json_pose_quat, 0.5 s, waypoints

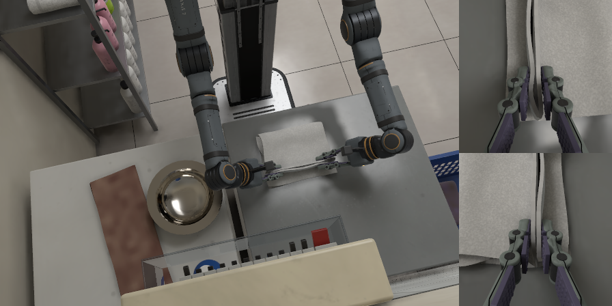R 522 -54 44, -12 71 -69, 98 -2 -20, 10. L 526 92 44, -15 -70 -69, -98 3 19, 13. Camera 867 -202 1196, -35 2 -94, 21 98 -6
{"right": {"position": [0.522, -0.054, 0.044], "rotation": [0.330, -0.685, -0.615, -0.208], "gripper": 0.010}, "left": {"position": [0.526, 0.092, 0.044], "rotation": [0.335, 0.667, -0.634, 0.202], "gripper": 0.013}}

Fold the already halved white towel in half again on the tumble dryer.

{"right": {"position": [0.541, -0.054, 0.054], "rotation": [0.260, -0.658, -0.651, -0.273], "gripper": 0.062}, "left": {"position": [0.545, 0.093, 0.057], "rotation": [0.266, 0.641, -0.666, 0.274], "gripper": 0.062}}
